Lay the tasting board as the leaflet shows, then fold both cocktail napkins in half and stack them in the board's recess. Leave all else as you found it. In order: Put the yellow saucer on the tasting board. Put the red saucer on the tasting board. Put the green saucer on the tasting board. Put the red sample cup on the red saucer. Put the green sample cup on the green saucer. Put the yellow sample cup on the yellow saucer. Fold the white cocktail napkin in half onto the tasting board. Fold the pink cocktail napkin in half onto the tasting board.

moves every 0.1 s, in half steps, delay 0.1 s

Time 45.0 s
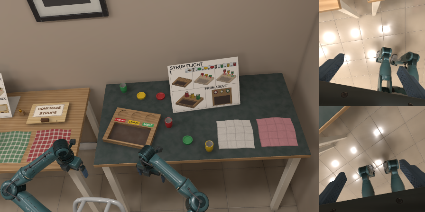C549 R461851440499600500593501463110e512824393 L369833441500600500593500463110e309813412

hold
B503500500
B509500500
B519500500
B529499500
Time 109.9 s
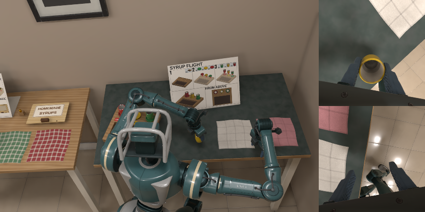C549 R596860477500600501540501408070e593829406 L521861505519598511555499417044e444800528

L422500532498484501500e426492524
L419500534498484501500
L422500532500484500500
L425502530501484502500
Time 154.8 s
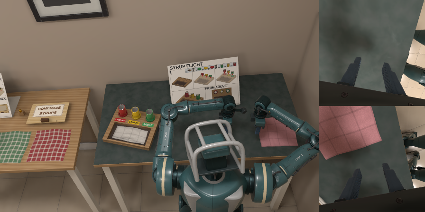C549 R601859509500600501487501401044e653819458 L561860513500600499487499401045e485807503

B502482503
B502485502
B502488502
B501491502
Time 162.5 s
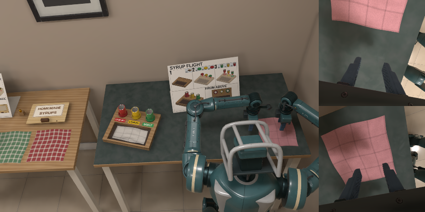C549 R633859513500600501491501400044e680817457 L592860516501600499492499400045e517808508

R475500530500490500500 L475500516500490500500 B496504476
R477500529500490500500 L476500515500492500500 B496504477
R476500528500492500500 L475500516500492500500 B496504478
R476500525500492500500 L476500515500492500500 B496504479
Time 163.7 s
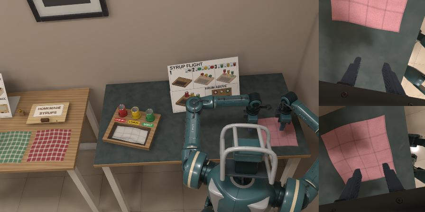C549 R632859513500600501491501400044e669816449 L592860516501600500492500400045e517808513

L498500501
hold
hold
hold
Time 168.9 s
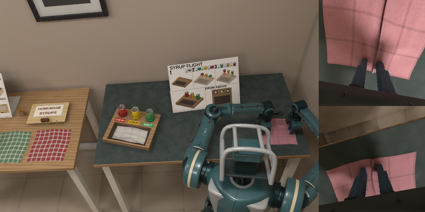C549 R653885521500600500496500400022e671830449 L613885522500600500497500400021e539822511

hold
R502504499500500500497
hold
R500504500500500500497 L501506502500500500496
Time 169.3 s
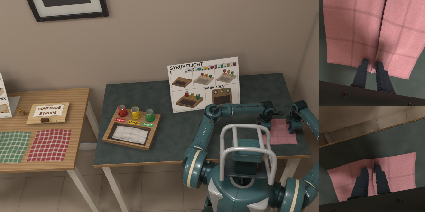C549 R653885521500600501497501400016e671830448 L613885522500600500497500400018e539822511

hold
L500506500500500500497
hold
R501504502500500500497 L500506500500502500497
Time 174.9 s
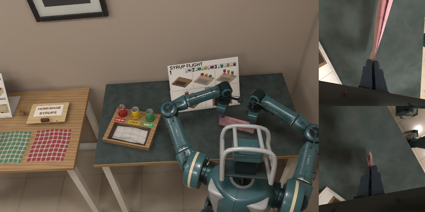C549 R592850513500600501460501408002e646809462 L555851529501600500459500409003e484810510

R477500499500504500500 L481500501500504503500
R487500499 L490498500
L497498500500500500500
hold
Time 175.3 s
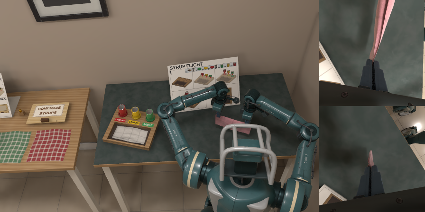C549 R587850512500600501457501410002e642808464 L551850529499600499457499410003e481811509

hold
hold
hold
B500501500
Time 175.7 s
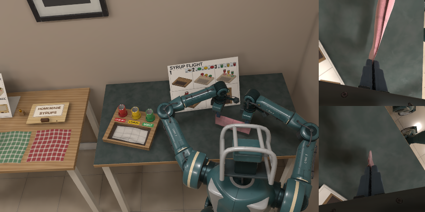C549 R586850512500600501457501410002e642808464 L551850529500600499457499410003e480811509

B499503501
B498506501
B498509502
B497512502
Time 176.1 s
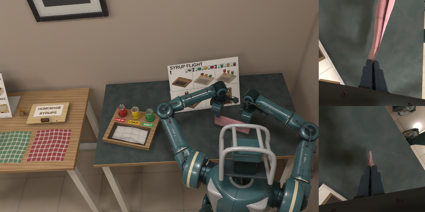C549 R585850512500600501457501410002e641808464 L550850530500600499457499410003e479811509

B497515503
B496517503
B495520504
B494522504
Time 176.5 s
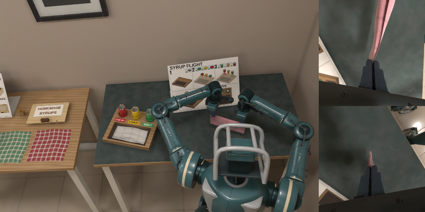C549 R578850514500600501458501409002e634808466 L543850531500600499458499409003e472811509

B494525505
B493527505
B493529506
B492531506
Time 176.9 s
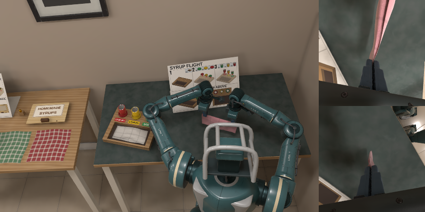C549 R567850516500600501459501409002e623808468 L531850532500600499459499409003e461811510

B492532506
B491534506
B491536507
B491538508
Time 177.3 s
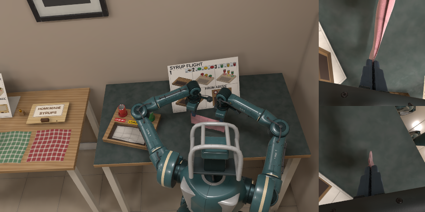C549 R551850518500600501460501408002e609808471 L515850534500600499461499408003e445811510

B490539508
B490539507
B490540507
B490541508
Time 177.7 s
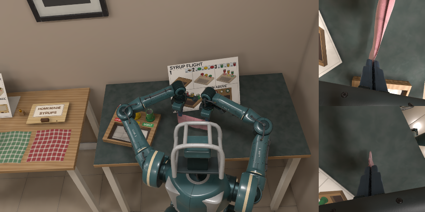C549 R532850520500600501463501407002e591808475 L496850535500600499463499407003e427811510

B489542508
B489542508
L500500500 B489542508
B490542508
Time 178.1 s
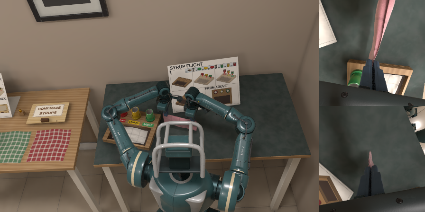C549 R512850522500600501465501406002e572808478 L475850536500600499465499406003e407811510

B490541508
B490540508
B489540508
B490540508
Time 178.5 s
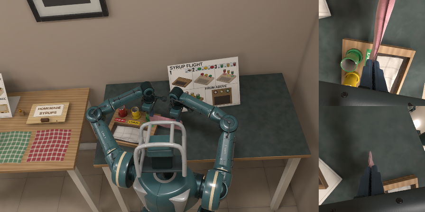C549 R492850524500600501467501406002e553808482 L455850537500600499467499406003e387811509

B490539508
B491537507
B491535506
B492534506
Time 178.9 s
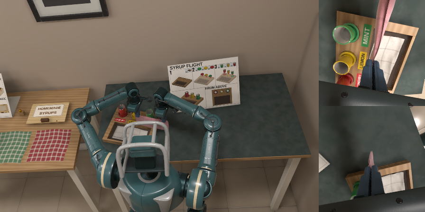C549 R473850525500600501469501405002e534808484 L435850537500600499469499405003e368811508

B492532506
B492530506
B493528506
B494526505
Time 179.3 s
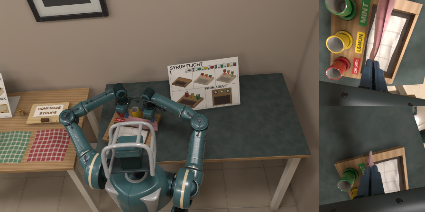C549 R457850526500600501471501404002e519808486 L420850537500600499471499404003e353811507

B494524505
B494521504
B495519504
B496516503
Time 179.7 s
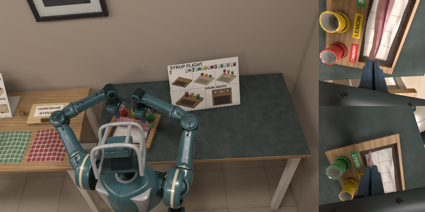C549 R445850526500600501472501404002e508808487 L407850537500600499472499404003e341811505

B497513503
B498511502
B498508501
B499505501
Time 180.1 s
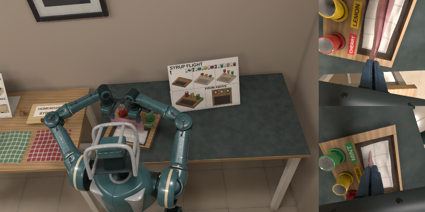C549 R439850526500600501473501404002e501808487 L400850537500600499473499404003e335811505

hold
hold
hold
hold
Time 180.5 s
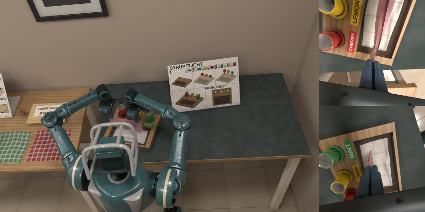C549 R437850526500600501473501404002e500808488 L399850537500600499473499404003e333811504

hold
R504502505 L505502504
R510504510 L510504510
R516506518 L519506519
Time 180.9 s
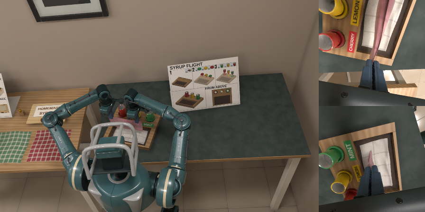C549 R437850526500600501473501404002e500808488 L399850537500600499473499404003e334811505

R522508524 L523508525
R523510525 L523508525
R520512525 L519510523
R514516519 L515516517
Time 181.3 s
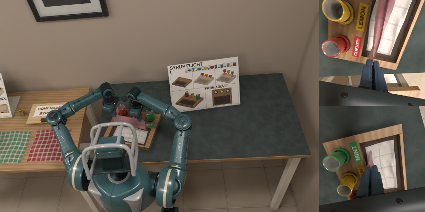C549 R441852530500600500473500404002e501810488 L404852542500600499473499404003e338811508

R509524513 L510524510
R506526508 L505526506
R501524504 L502524503
R500516503 L500518503
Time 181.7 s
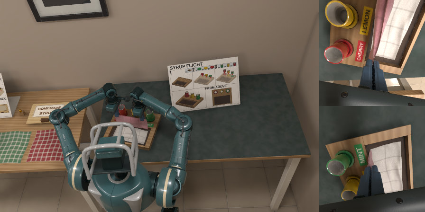C549 R444856534500600500473500404002e502812488 L406856544500600499473499404003e341813509

R501512502 L498512501
L500506500
hold
hold
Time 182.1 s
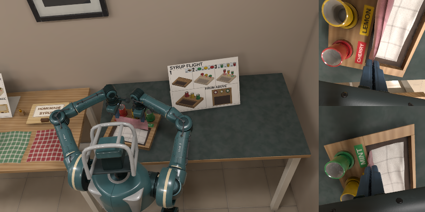C549 R444859534500600501473501404002e502813489 L406859545500600499473499404003e340814509

hold
R499504498500502500500 L499504498500502500500
R498510494 L498510497
R497514490502502499500 L498514494502502499500
R495516486 L497514490504502499500
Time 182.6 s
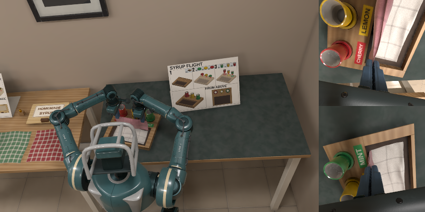C549 R444860534500600501472501404002e503814489 L406860544500600499472499404003e340814509

R494514482504502499500 L495512486504502499500
R496512481507500500500 L494512482506500498500
R496510481509500499500 L494512482508500497500e479498488
R494510482508500497500 L494512482508500497500
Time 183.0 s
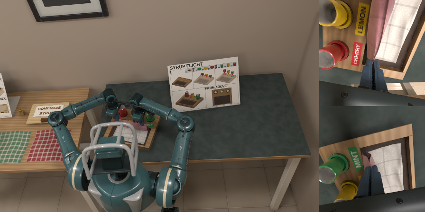C549 R443863530501600504471504404002e505814488 L405862541501600503471503404003e337816508

R494510482508500497500 L495514484508500497500
R495514484509500499500 L495516484509500499500
R495514484510500497500 L495516484509500499500
R494514485510500497500 L495516484510500497500
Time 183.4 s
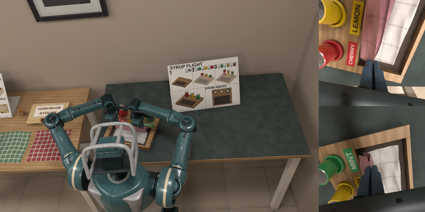C549 R441865526502599510471510405002e507814488 L404865538503600509472509405003e332816506

R494514485510500497500 L495516484510500497500
R497516485510500497500 L497516485510500497500
R497516485510500497500 L497514485510500497500
R497516485510500497500 L495514486510500497500
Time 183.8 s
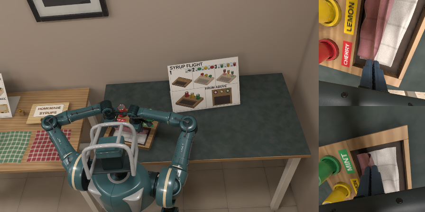C549 R440868523505598518472518406002e508814487 L403869535505599516472517406003e329818504

R497514485510500497500 L495514486510500497500
R497514485510500497500 L494516485510500497500
R495516484510500497500 L495516484512500496500
R495516484512500496500 L495514484512500496500
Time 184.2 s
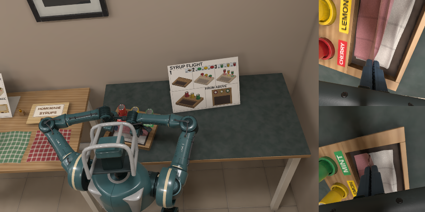C549 R440871520506597525472526408002e508813487 L402872532507597524472525407003e325819501

R495516484512500496500 L498514484512500496500
R494516485512500496500 L498516484512500496500
R495518486512500496500 L497516485512500496500
R497516485510500497500 L497516485510500497500
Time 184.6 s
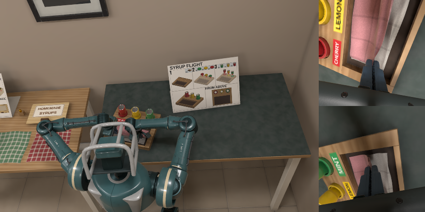C549 R439875517509594533473535410002e507813487 L401875528509594532473534410003e322821499

R497514485509500499500 L496514488508500497500
R496510488508500497500 L497510490506502498500
R497508492 L497508492506500498500
R499504496503500498500 L496506495504500499500
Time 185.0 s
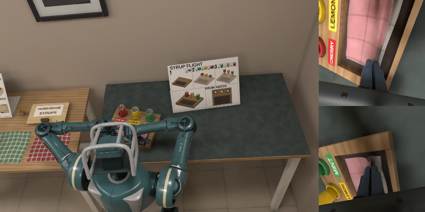C549 R438878514511591540474541413002e506813488 L401878526511592538474540412003e320823497

R500504497 L498504497
hold
hold
hold
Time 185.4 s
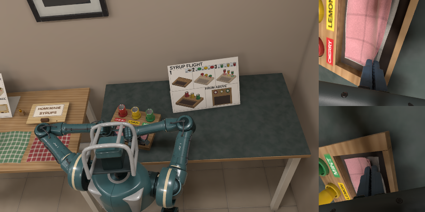C549 R438878513512590541474543413002e505813488 L400879525512591540474541413003e319824496

R500502497 L500504500
R500506497500500500514 L499506498500500500514
R502506499500500500511 L499506498500500500511
R500502500
L500500500
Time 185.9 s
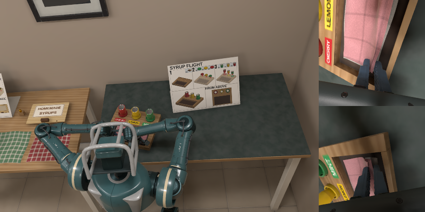C549 R438879513512590541474543413013e505813488 L400879524512591540474541413015e319825496

hold
hold
R500492497 L499492496
R498486494500500500504 L498484494
R496476488 L497476490500500500504
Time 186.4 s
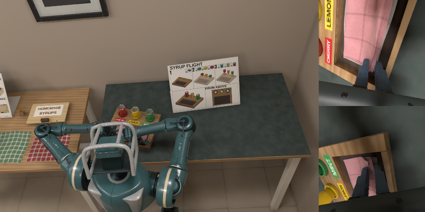C549 R438878513512590541474543413014e505813488 L400879524512591540474541413014e319824496

R494470485498500501500 L498470487498500501500
R494466485 L497468485
R496468488496500501506 L496468488496500501505e497480492
R496470495490500503500 L495470494490500503500
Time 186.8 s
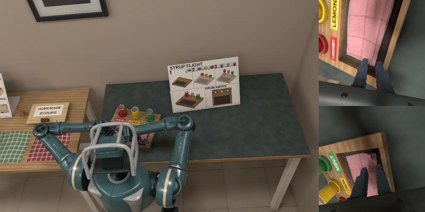C549 R437872510511591540474542413021e505810487 L399872521511591539474541413022e318822495

R497470500485500503507 L496470498484500505507
R501470504482500506500 L500470503482500506500
R504470505482500506507 L502470503482500506507
R505470504482500506500 L504468505482500506500
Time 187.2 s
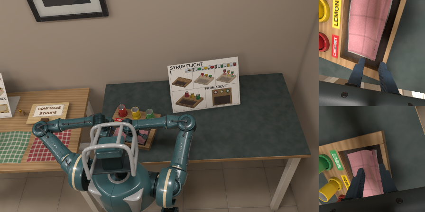C549 R436866510508595530473531409034e506809486 L399866521508595529473530409034e319818495

R504470502481500504504 L504468505481500504505
R502474503484500505500 L501472504485500503500
R502478503488500504503 L500478503488500504500
R500484503490500503500 L501484502491500504500
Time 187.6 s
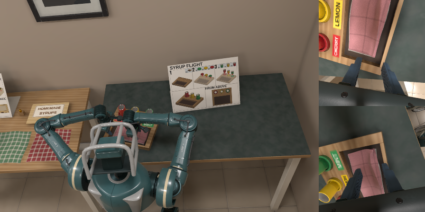C549 R437860510505598518472519406044e508809486 L399860522505598517472518406042e323815498

R500488503 L502488503492500503500
R500494503496500501500 L501494502496500501500
L500498500499500498506
R500500500
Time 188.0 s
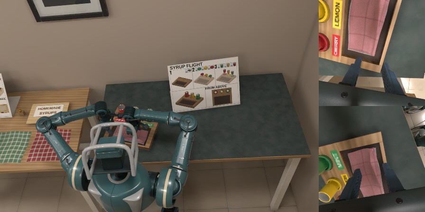C549 R437858511504599514472514405044e508809486 L399858522504599512471513405042e325814499

hold
L500500500500500500497
hold
hold
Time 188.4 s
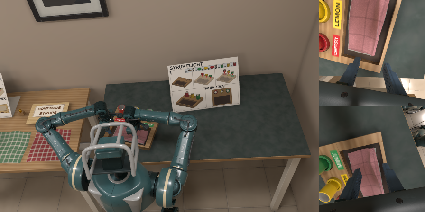C549 R437858511504599514472514405044e508809486 L399858522504599513471513405045e324814499

hold
R514498492500498500504 L496496501498498501504
R530494483498496501513e531492488 L492494499498496501513
R548488475497494500500 L486488498498496501500
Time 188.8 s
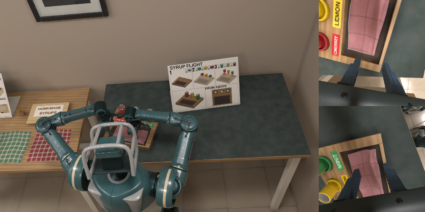C549 R439858510504599514473514405052e509809486 L399857522504599512472512405049e324814499

R561486468496492501510 L480486497496494501513
R570486464494490499500 L479484498494494502500
R572488463493490500509 L480484497494494502509
R570488464493490500500 L480484497496494501500
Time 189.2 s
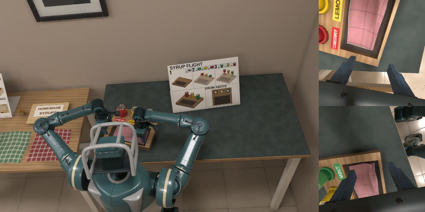C549 R452855503502599511479511403071e521808480 L395854522503600509476509403071e322813497

R567490463494492502509 L480486500496494501509
R567490463496492501500 L478486501496494501500
R570490464494490499509 L477486499494494502509
R570488464494490499500 L478486496494492502500
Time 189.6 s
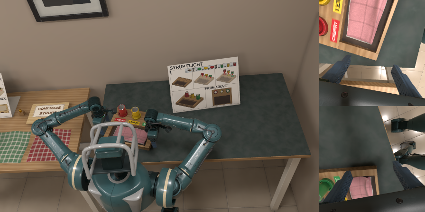C549 R466852495501600508485508401088e535810471 L391851522502600506480506402088e320814495

R569486462494490499509 L479486495494492502509
R571484461493490500500 L480486497496494501500
R569484462493490500506 L479486498496494501506
R560488467496492501500e538506440 L483486500496494501500
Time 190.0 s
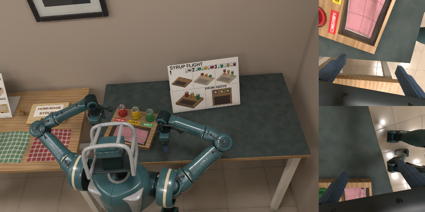C549 R481849488500600504492503400106e546813460 L386848521501600502485502401106e319814493

R549492472497494500503 L486488501496496501503e497494492
R536494479497496500500 L489492498498498501500
R527496486497496500500 L492496499498498501500
R514498492 L496498498498498501500
